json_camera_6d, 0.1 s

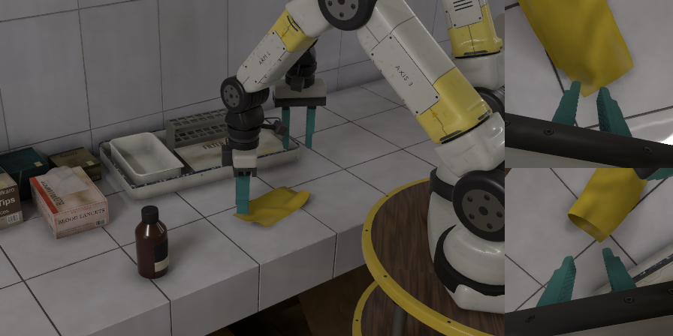R 101 -59 1611, -1 88 48, -100 4 -9, 40. L -22 77 1548, -3 88 48, 9 48 -87, 26. Camera 841, 2 -88 -48
{"right": {"position": [0.101, -0.059, 1.611], "rotation": [0.093, 0.479, -0.873, -0.996, 0.037, -0.086], "gripper": 0.040}, "left": {"position": [-0.022, 0.077, 1.548], "rotation": [0.995, -0.018, 0.095, 0.092, 0.477, -0.874], "gripper": 0.026}}

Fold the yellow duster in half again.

{"right": {"position": [0.101, -0.059, 1.611], "rotation": [0.093, 0.479, -0.873, -0.996, 0.037, -0.086], "gripper": 0.040}, "left": {"position": [-0.022, 0.077, 1.549], "rotation": [0.998, -0.002, 0.064, 0.057, 0.476, -0.878], "gripper": 0.026}}
